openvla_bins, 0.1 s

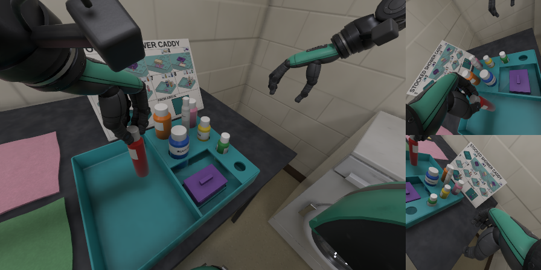R 242 -121 430, -10 73 68, -84 -43 33, 57, tips 15 11 124, 21 82 126, 4 83 125, -13 83 121, -28 85 109. L -124 -6 263, -10 73 68, -26 64 -72, 13, tips 16 -31 124, 21 -59 126, 4 -60 125, -12 -54 122, -28 -56 110. Base. Head -26 32. Camera 397, 10 -73 -68

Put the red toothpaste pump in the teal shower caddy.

128 128 128 128 128 128 151 128 128 128 128 128 128 128 128 128 128 128 128 128 128 128 145 130 129 127 133 134 0 128 128 128 128 128 128 128 128 128 128 128 128 128 128 128 128 128 128 128 128
